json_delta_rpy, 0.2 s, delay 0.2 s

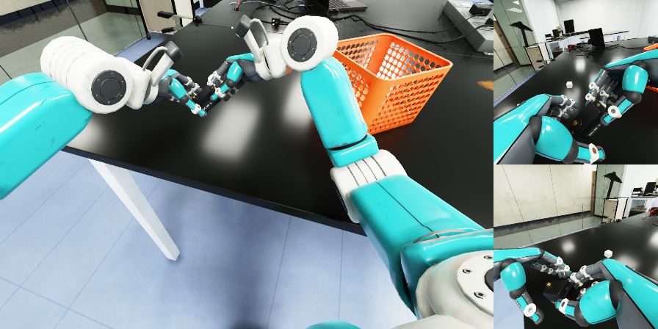R 430 -137 131, 7 80 -60, 98 -16 -10, 16, tips 9 13 82, 14 38 83, 4 39 83, -9 32 81, -18 33 72. L 431 -112 118, -15 -67 -73, -98 21 0, 53, tips 10 1 82, 14 -62 83, 3 -62 83, -8 -62 80, -19 -63 71. Camera 111 -37 329, 58 -30 -76, -46 -89 0

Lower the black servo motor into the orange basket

{"right": {"grip": 0.01}, "left": {"position": {"x": 3.7, "y": 16.7, "z": 17.9}, "grip": 0.84}}
